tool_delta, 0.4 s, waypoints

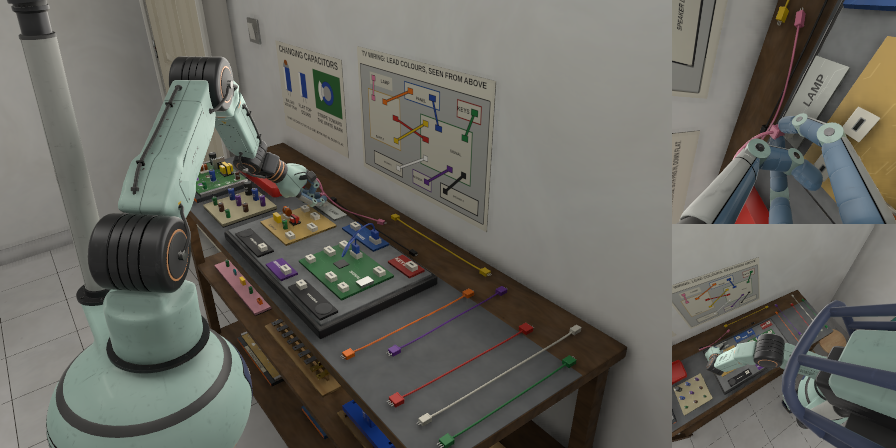R -98 697 1397, 63 70 34, -63 71 -29, 18, tips 0 27 99, 11 -5 142, -11 -3 141. Base. Camera 758, -4 49 87, 100 8 0

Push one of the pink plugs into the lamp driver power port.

R500505508500500500486t500500500i484501492m516500492 B500500500
